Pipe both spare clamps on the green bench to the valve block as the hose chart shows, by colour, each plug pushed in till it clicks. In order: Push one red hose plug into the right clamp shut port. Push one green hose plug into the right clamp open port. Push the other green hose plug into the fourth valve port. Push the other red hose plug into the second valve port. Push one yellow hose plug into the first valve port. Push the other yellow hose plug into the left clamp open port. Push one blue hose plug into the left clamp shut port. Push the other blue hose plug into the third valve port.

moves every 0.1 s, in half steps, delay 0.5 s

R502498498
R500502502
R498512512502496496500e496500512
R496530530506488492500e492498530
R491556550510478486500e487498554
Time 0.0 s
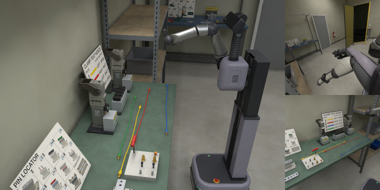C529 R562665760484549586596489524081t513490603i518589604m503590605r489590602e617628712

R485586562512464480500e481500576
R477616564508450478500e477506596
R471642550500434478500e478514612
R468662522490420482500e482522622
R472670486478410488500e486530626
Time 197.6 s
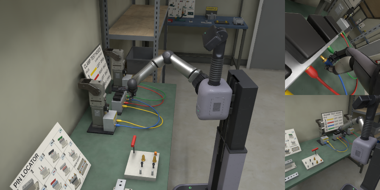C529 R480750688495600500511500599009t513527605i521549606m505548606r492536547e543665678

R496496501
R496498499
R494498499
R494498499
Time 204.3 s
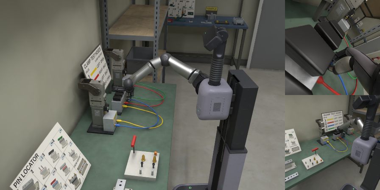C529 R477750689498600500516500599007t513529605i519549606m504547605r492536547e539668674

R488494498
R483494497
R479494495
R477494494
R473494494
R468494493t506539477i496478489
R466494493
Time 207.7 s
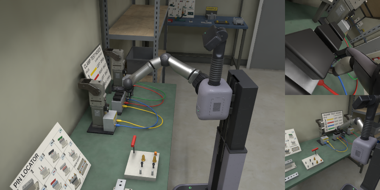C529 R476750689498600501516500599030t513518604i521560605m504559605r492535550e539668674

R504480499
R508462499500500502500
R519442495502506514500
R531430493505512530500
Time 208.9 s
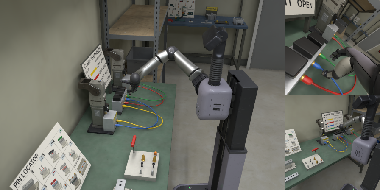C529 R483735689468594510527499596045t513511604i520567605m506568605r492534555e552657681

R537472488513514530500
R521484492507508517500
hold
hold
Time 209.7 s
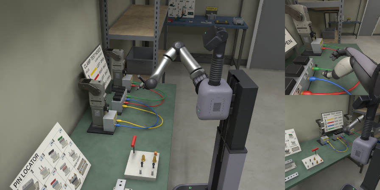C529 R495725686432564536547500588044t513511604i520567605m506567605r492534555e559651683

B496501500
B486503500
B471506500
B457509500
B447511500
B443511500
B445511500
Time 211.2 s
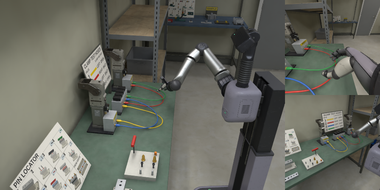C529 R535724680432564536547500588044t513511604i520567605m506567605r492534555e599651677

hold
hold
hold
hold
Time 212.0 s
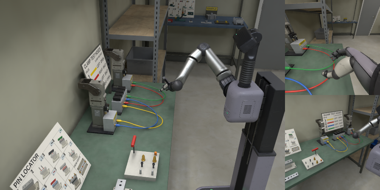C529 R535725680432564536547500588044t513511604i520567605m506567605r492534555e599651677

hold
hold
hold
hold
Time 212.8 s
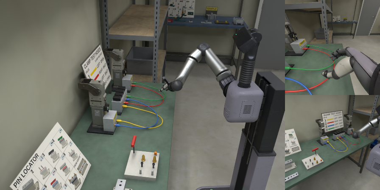C529 R535725680432564536547500588044t513511604i520567605m506567605r492534555e599651677

done
